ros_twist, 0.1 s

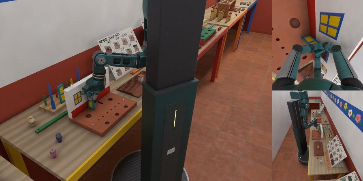R 201 278 128, 55 19 -81, 83 -11 54, 4, tips 0 -6 149, 6 3 150, -15 9 153. Base. Camera -789 553 774, 74 -42 -53, -49 -87 0

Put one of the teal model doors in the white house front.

twist: {linear: {x: -0.008, y: 0.006, z: -0.010}, angular: {x: 0.00, y: 0.00, z: 0.00}}
gripper: {position: 0.003}
thumb: {thumb_x: 0.000, thumb_y: 0.000, thumb_z: 0.000}
index: {index_x: 0.000, index_y: 0.000, index_z: 0.000}
middle: {middle_x: 0.000, middle_y: 0.000, middle_z: 0.000}
cmd_vel: {linear: {x: 0.000, y: 0.000}, angular: {z: 0.00}}
